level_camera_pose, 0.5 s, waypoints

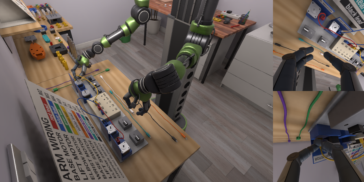R -368 640 775, -27 54 -79, 93 -7 -36, 0, tips 0 -6 142, 12 -4 143, -12 14 148. L 5 523 434, -15 98 9, -89 -18 42, 26, tips 0 22 145, 12 -21 147, -12 -21 147. Base. Camera 1502, 1 70 72, 100 -2 0
R408660444473554421593493464000t500500500i500500500m500500500 L501631359485598509411482542026t500500500i500500500m500500500 B500500500

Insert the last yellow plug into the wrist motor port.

Rt500512494i500496497m500482492 Lt500501500
